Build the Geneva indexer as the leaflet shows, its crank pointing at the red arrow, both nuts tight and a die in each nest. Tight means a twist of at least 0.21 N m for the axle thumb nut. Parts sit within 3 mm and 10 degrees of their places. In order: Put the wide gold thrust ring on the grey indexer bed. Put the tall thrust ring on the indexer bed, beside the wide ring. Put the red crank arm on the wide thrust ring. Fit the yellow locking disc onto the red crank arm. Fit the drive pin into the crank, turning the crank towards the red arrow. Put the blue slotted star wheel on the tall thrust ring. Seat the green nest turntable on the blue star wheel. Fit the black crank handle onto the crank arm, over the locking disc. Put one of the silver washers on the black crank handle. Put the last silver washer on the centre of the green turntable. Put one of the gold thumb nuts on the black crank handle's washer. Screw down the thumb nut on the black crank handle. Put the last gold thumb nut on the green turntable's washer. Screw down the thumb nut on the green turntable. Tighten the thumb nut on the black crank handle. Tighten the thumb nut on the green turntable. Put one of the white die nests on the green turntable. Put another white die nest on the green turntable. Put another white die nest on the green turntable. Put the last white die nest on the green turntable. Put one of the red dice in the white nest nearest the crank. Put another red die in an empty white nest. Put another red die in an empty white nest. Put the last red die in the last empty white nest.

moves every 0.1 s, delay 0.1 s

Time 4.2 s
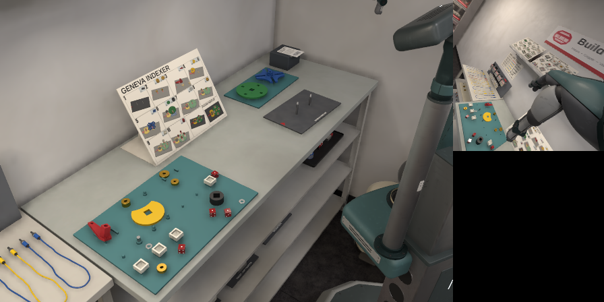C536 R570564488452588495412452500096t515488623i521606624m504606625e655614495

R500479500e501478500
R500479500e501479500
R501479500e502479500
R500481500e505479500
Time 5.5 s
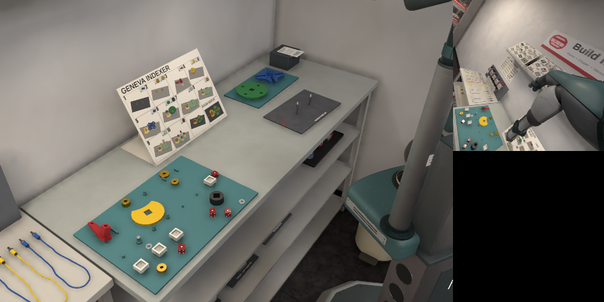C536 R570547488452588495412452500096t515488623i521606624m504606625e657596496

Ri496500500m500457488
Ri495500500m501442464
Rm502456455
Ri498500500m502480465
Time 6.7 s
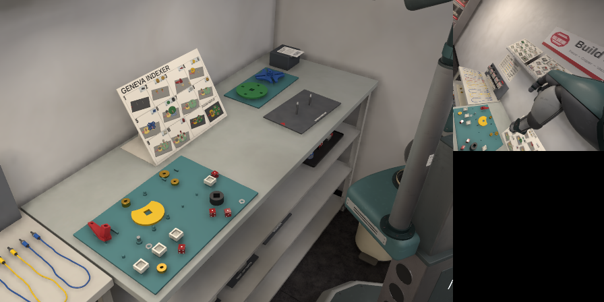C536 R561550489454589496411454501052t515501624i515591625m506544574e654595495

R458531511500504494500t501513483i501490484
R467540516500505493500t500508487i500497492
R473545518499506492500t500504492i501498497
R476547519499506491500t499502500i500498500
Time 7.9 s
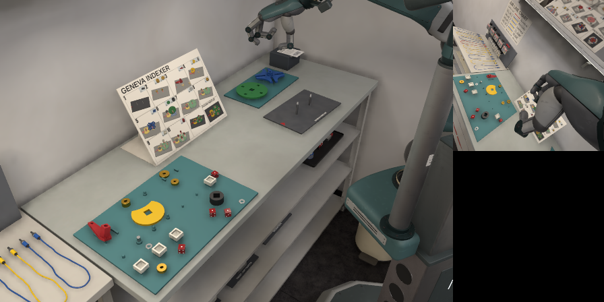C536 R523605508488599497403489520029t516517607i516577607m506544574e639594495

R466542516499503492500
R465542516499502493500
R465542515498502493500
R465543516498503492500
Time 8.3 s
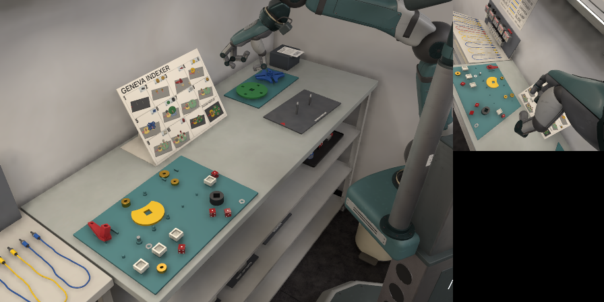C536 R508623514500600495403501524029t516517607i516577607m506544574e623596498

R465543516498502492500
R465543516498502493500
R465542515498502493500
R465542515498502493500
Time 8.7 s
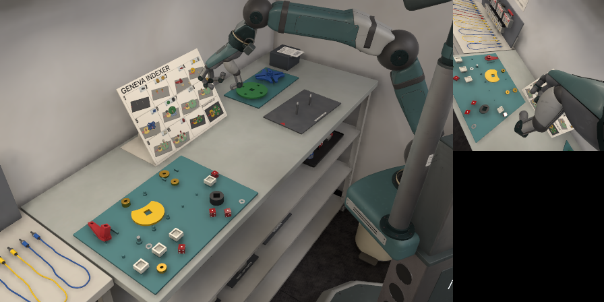C536 R494641520512599492405513527029t516517607i516577607m506544574e604603502

R464543516498502493500
R468539514499501494500
R476531511499501495500
R484521507499501497500
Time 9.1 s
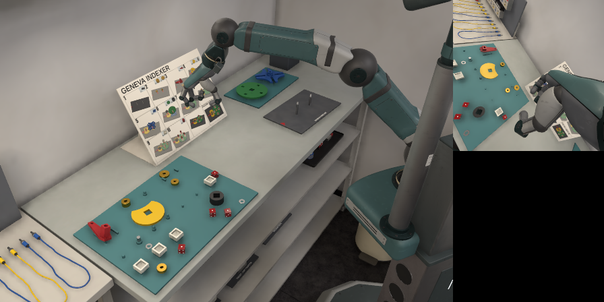C536 R480658526522597489407524528029t516517607i516577607m506544574e584617508

R490512504499501498500
R495506502
R498502501
hold
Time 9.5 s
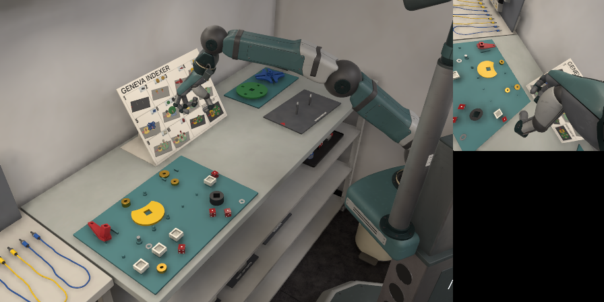C536 R476663528525596488408527529029t516517607i516577607m506544574e576626510

hold
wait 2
R495511502500501502500
R488524505500502503500
R481537507500504505500
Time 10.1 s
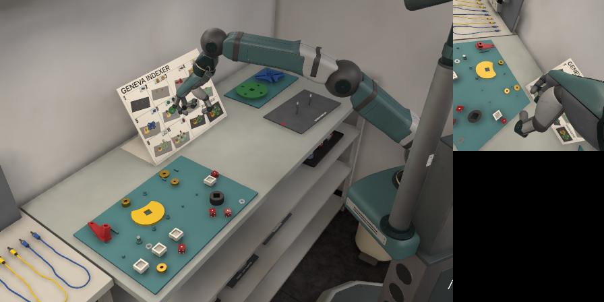C536 R475666528523597488408525530029t516517607i516577607m506544574e576626510

R477545508499505507500
R476549509499505508500
R475549509499505508500
R474550509499505508500
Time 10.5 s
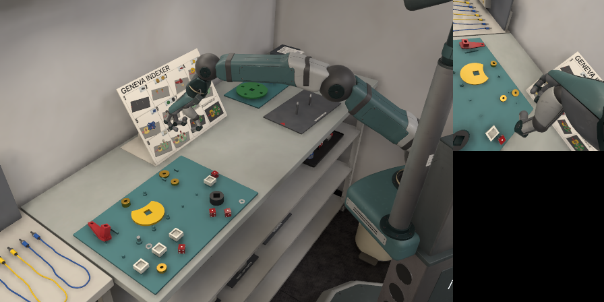C536 R465685532513598486409518536029t516516607i516577607m506544574e573630511

R475550509499505508500
R475550509499505508500
R475550510499505509500
R474550510499505509500
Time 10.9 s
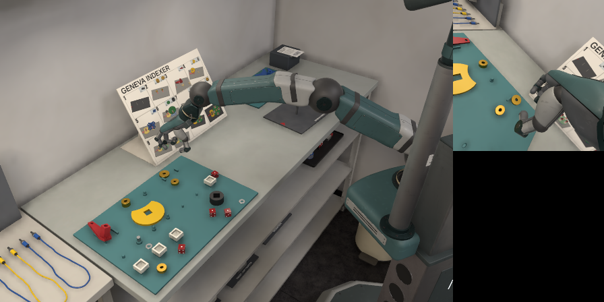C536 R454706535502599484410509543029t516516607i516577607m506544574e567640513

R476549509499505508500
R482540506499504506500
R490528504500502504500
R495515502
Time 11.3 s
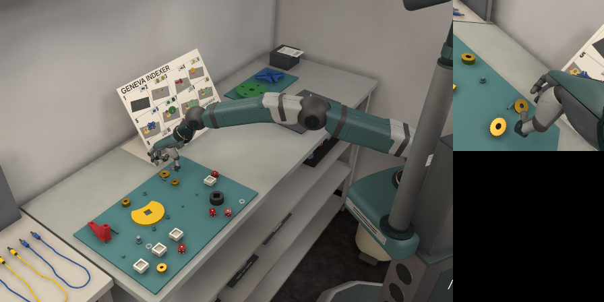C536 R445724538492598483412502548029t516516607i516577607m506544574e561656515

R498508501
hold
hold
hold
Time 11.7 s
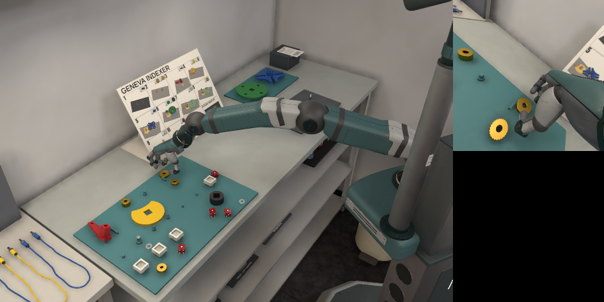C536 R444728539491598483412500548029t516516607i516577607m506544574e560659515

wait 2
R501505500
R502509500
R502511500
R500508500
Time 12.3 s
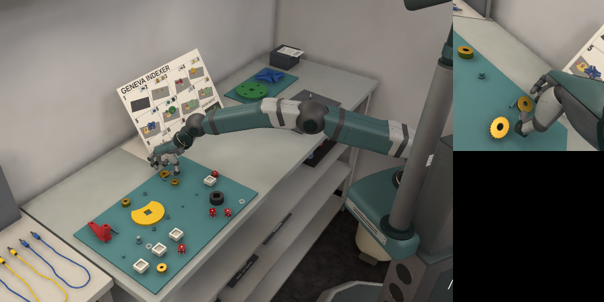C536 R444730539491598483412500548029t516516607i516577607m506544574e560659515

R500507500
R500504500
hold
Rt501506500i501494500
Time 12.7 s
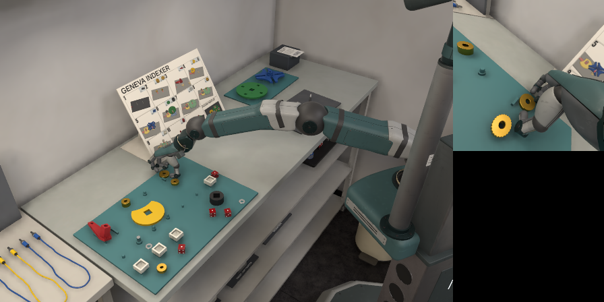C536 R444732539491598483412500548029t516517607i516577607m506544574e560660516

Rt501508500i501495500
Rt500504499i500498499m500500499
R500502500t500505499i500497499m500500497
Rt500506498i500495498
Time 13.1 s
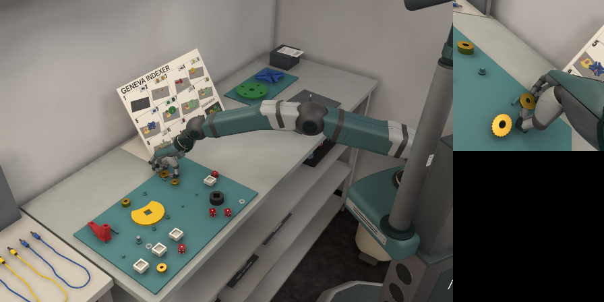C536 R444732539491598483412500548022t517522606i517573607m506544573e560661516

Rm500500497
Rt501506499i501494499m500500497
Rm500500497
Rm500500497
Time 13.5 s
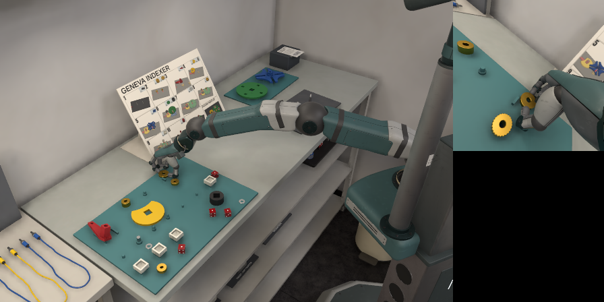C536 R444732539491598483412500548018t517525605i517571606m506544570e560661516

Rt501506499i501494498m500500497
Ri501493498m500500497
R500500500m500500497
R500495500
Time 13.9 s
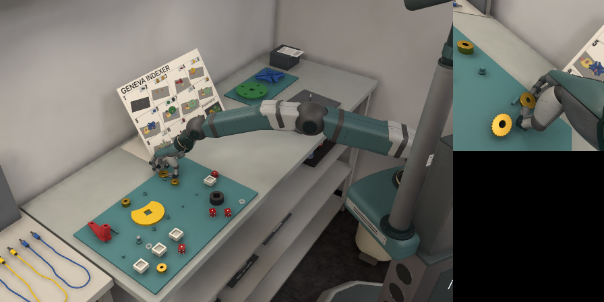C536 R444732539491598483412500548018t517525606i517571607m506544566e560661516

R501486501t500505499i501495499m500501498
R507469505500501501500t500503499i501497499
R515458511500502501500i500498499
R527463520500504500500i500497499
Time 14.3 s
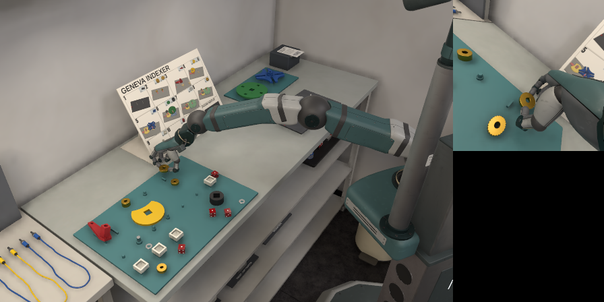C536 R446724540490598483413500549018t517525606i517571607m506545563e561655516

R537476528500506499500t500504499i500496499
R543488532500507499500t500505499i501495499
R545494533500507499500t500506498i501494498
R545498533500507499500
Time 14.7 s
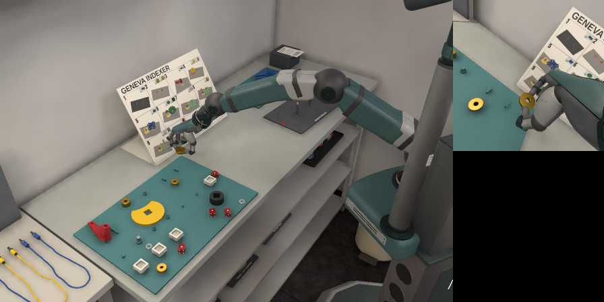C536 R462715551489598484417500556018t517525606i517571607m506545563e571636518

R545498534500507499500t501507498i501494498
R546498535500508499500i501493498
R546498535500508500500m500500499
R546498535500508500500
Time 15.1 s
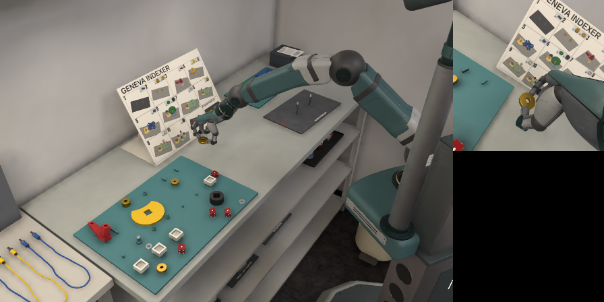C536 R481714565487598485424500565018t517525606i517570607m506545563e581624522

R546498535500508499500
R546498535500509499500
R545498535500509499500
R546498535500509499500
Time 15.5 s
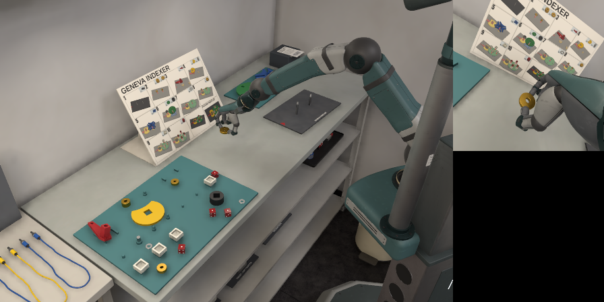C536 R500714579485598487433500574018t517525607i517570607m506545562e591617526

R546498535500510499500
R546497535500510500500
R546498535500510500500
R547498534500510499500
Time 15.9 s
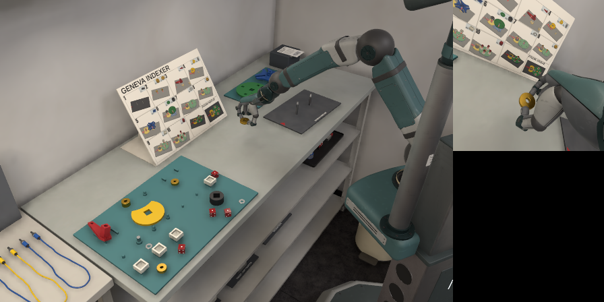C536 R519712593483598489444500583018t517525607i517570607m506545562e600612529

R547498535500510499500
R547498535500510499500
R546498535500510500500
R547498535500511500500
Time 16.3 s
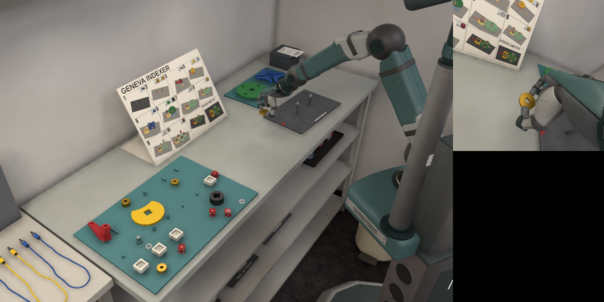C536 R535712605483598491455500589018t517525607i517570607m506545562e608610532

R547497535500511500500
R547498534500510499500
R547498534500510499500
R547499534500510500500
